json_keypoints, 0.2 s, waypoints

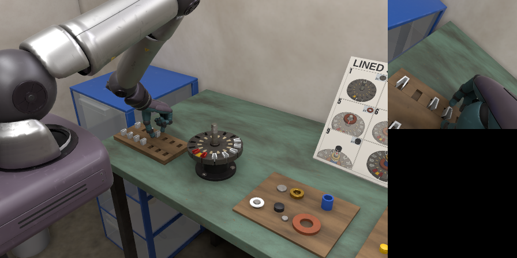R 526 236 34, 0 0 -100, 100 0 0, 15, tips 15 25 125, 15 68 126, 7 43 74, -10 40 66, -21 39 60. Base. Camera -128 -538 592, 64 60 -48, 66 -75 -6
{"arm": {"points": [526.2, 236.4, 154.3, 508.1, 236.5, 34.3, 543.6, 236.4, 34.2], "thumb": [15.2, 25.5, 124.5], "index": [15.0, 68.5, 125.5], "middle": [6.7, 43.4, 74.3], "ring": [-9.7, 40.2, 65.8], "little": [-21.5, 38.9, 59.6]}, "base": [0.0, 0.0, 0.000]}

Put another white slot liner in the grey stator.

{"arm": {"points": [526.0, 236.5, 154.2, 511.5, 236.6, 34.2, 539.9, 236.5, 34.1], "thumb": [15.2, 30.5, 124.5], "index": [15.0, 62.5, 125.5], "middle": [6.6, 43.7, 73.8], "ring": [-9.8, 40.2, 65.8], "little": [-21.3, 38.9, 59.7]}}
